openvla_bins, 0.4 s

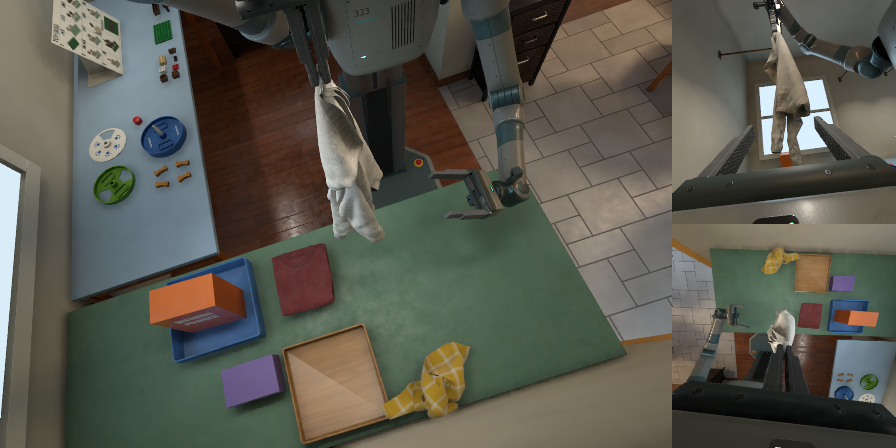R -23 -208 510, 16 37 91, -97 21 8, 5. L 278 -77 967, -91 5 -41, -23 -89 40, 110. Base. Camera 1244, -16 -37 -91

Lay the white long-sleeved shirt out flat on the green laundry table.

129 129 127 122 114 93 14 128 128 128 128 128 128 219 128 128 128
